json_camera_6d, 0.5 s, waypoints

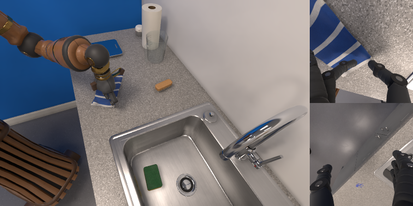R -172 381 165, -6 60 80, 35 -73 58, 126, tips 0 -75 145, 23 74 147, 0 74 147, -23 74 147. L -204 -16 699, -7 60 80, 67 62 -41, 23, tips 0 24 144, 23 -99 132, 0 -17 144, -23 -99 132. Camera 1507, 6 -60 -80
{"right": {"position": [-0.172, 0.381, 0.165], "rotation": [-0.934, -0.318, 0.164, 0.352, -0.734, 0.581], "gripper": 0.126, "thumb": [0.000, -0.075, 0.145], "index": [0.023, 0.074, 0.147], "middle": [0.000, 0.074, 0.147], "ring": [-0.023, 0.074, 0.147]}, "left": {"position": [-0.204, -0.016, 0.699], "rotation": [0.742, -0.506, 0.440, 0.667, 0.623, -0.409], "gripper": 0.023, "thumb": [0.000, 0.024, 0.144], "index": [0.023, -0.099, 0.132], "middle": [0.000, -0.017, 0.144], "ring": [-0.023, -0.099, 0.132]}}

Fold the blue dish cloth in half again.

{"right": {"position": [-0.172, 0.381, 0.165], "rotation": [-0.934, -0.317, 0.164, 0.352, -0.734, 0.581], "gripper": 0.126, "thumb": [0.000, -0.075, 0.145], "index": [0.023, 0.074, 0.147], "middle": [0.000, 0.074, 0.147], "ring": [-0.023, 0.074, 0.147]}, "left": {"position": [-0.205, -0.009, 0.712], "rotation": [0.740, -0.508, 0.440, 0.669, 0.621, -0.408], "gripper": 0.035, "thumb": [0.000, 0.028, 0.145], "index": [0.023, -0.103, 0.128], "middle": [0.000, -0.026, 0.147], "ring": [-0.023, -0.103, 0.128]}}
